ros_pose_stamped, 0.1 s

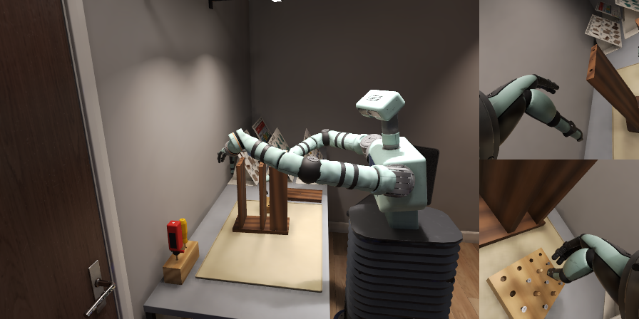R 572 -214 107, 0 0 -100, 97 25 0, 16, tips 13 25 104, 20 54 106, 5 54 105. L 712 102 352, 18 -21 -96, -64 71 -27, 81, tips 13 10 103, 18 -89 104, 4 -90 105. Base. Camera 356 1437 821, 21 -93 -31, -98 -21 -4
right_pose: {position: {x: 0.5722, y: -0.2140, z: 0.1071}, orientation: {x: -0.611, y: -0.792, z: 0.000, w: 0.000}}
right_gripper: {position: 0.0164}
right_thumb: {thumb_x: 0.0125, thumb_y: 0.0249, thumb_z: 0.1044}
right_index: {index_x: 0.0199, index_y: 0.0541, index_z: 0.1055}
right_middle: {middle_x: 0.0053, middle_y: 0.0537, middle_z: 0.1050}
left_pose: {position: {x: 0.7122, y: 0.1018, z: 0.3517}, orientation: {x: -0.355, y: 0.925, z: -0.129, w: 0.047}}
left_gripper: {position: 0.0806}
left_thumb: {thumb_x: 0.0126, thumb_y: 0.0105, thumb_z: 0.1032}
left_index: {index_x: 0.0175, index_y: -0.0891, index_z: 0.1041}
left_middle: {middle_x: 0.0036, middle_y: -0.0895, middle_z: 0.1053}
base: {forward: 0.0000, left: 0.0000, turn_left: 0.000}

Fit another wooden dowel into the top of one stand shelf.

right_pose: {position: {x: 0.5710, y: -0.2130, z: 0.0871}, orientation: {x: -0.611, y: -0.792, z: 0.000, w: 0.001}}
right_gripper: {position: 0.0165}
right_thumb: {thumb_x: 0.0126, thumb_y: 0.0246, thumb_z: 0.1041}
right_index: {index_x: 0.0203, index_y: 0.0542, index_z: 0.1052}
right_middle: {middle_x: 0.0054, middle_y: 0.0539, middle_z: 0.1051}
left_pose: {position: {x: 0.7095, y: 0.1021, z: 0.3512}, orientation: {x: -0.354, y: 0.925, z: -0.129, w: 0.049}}
left_gripper: {position: 0.0804}
left_thumb: {thumb_x: 0.0126, thumb_y: 0.0097, thumb_z: 0.1035}
left_index: {index_x: 0.0174, index_y: -0.0894, index_z: 0.1047}
left_middle: {middle_x: 0.0036, middle_y: -0.0897, middle_z: 0.1053}
base: {forward: 0.0000, left: 0.0002, turn_left: 0.000}
